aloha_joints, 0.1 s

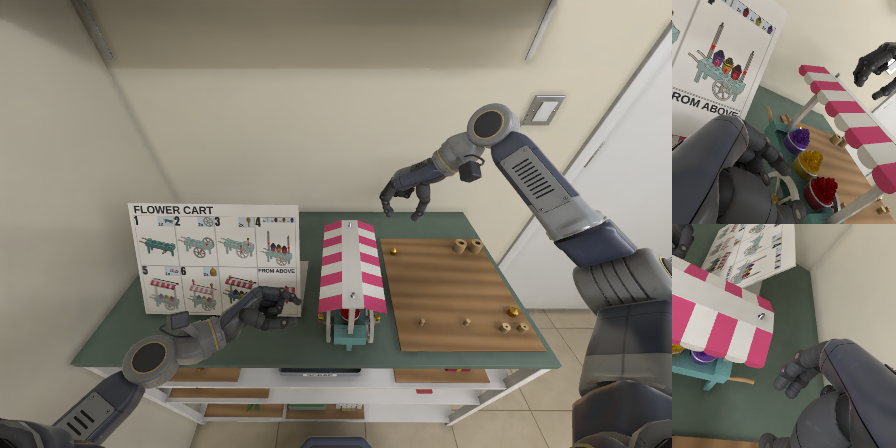R joints 39 85 -60 72 99 -88 -36, 552 -157 259, 0 0 -100, 35 94 0, 42, tips 15 18 124, 23 75 125, 6 75 125, -10 40 66, -21 39 59. L joints 107 54 -122 122 113 -27 8, 363 89 150, -2 -97 -26, -100 2 0, 14, tips 15 -26 124, 15 -68 126, 7 -44 74, -10 -40 66, -22 -40 59. Torso joints 539. Base. Head 0 41. Camera 117 0 608, 75 0 -66, 0 -100 0
[1.867, 0.946, -2.133, 2.130, 1.974, -0.475, 0.132, 0.15, 0.015, -0.026, 0.124, 0.015, -0.068, 0.126, 0.007, -0.044, 0.074, -0.010, -0.040, 0.066, -0.022, -0.040, 0.059, 0.682, 1.491, -1.039, 1.261, 1.720, -1.534, -0.624, 0.43, 0.015, 0.018, 0.124, 0.023, 0.075, 0.125, 0.006, 0.075, 0.125, -0.010, 0.040, 0.066, -0.021, 0.039, 0.059, 0.539, 0.000, 0.000, 0.000, 0.000, 0.721]

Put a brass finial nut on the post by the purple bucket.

[1.869, 0.943, -2.136, 2.128, 1.975, -0.476, 0.128, 0.15, 0.015, -0.026, 0.124, 0.015, -0.068, 0.126, 0.006, -0.044, 0.074, -0.010, -0.040, 0.066, -0.022, -0.040, 0.059, 0.681, 1.459, -1.082, 1.194, 1.669, -1.457, -0.643, 0.38, 0.015, 0.025, 0.123, 0.023, 0.072, 0.124, 0.006, 0.073, 0.124, -0.010, 0.040, 0.065, -0.021, 0.039, 0.060, 0.540, 0.000, 0.000, 0.000, 0.000, 0.722]
